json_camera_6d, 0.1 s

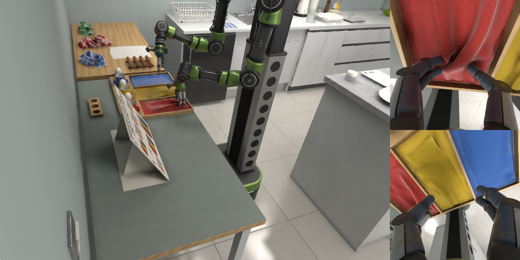R -217 -378 1709, -8 80 60, 0 -60 80, 79, tips 0 -49 146, 12 47 147, -12 47 147. L -94 -170 1657, -7 82 57, -37 -55 75, 48, tips 0 33 145, 12 -33 147, -12 -32 146. Base. Camera 1685, 8 -80 -60
{"right": {"position": [-0.217, -0.378, 1.709], "rotation": [-0.997, -0.062, -0.047, -0.001, -0.599, 0.801], "gripper": 0.079, "thumb": [0.000, -0.049, 0.146], "index": [0.012, 0.047, 0.147], "middle": [-0.012, 0.047, 0.147]}, "left": {"position": [-0.094, -0.170, 1.657], "rotation": [-0.928, 0.159, -0.338, -0.367, -0.555, 0.747], "gripper": 0.048, "thumb": [0.000, 0.033, 0.145], "index": [0.012, -0.033, 0.147], "middle": [-0.012, -0.032, 0.146]}, "base": [0.000, 0.000, 0.000]}

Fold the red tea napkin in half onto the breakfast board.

{"right": {"position": [-0.217, -0.378, 1.709], "rotation": [-0.997, -0.061, -0.047, -0.001, -0.599, 0.801], "gripper": 0.079, "thumb": [0.000, -0.049, 0.146], "index": [0.012, 0.047, 0.147], "middle": [-0.012, 0.048, 0.147]}, "left": {"position": [-0.092, -0.167, 1.656], "rotation": [-0.928, 0.160, -0.338, -0.368, -0.551, 0.749], "gripper": 0.064, "thumb": [0.000, 0.043, 0.146], "index": [0.012, -0.036, 0.147], "middle": [-0.012, -0.035, 0.146]}, "base": [0.000, 0.000, -0.001]}
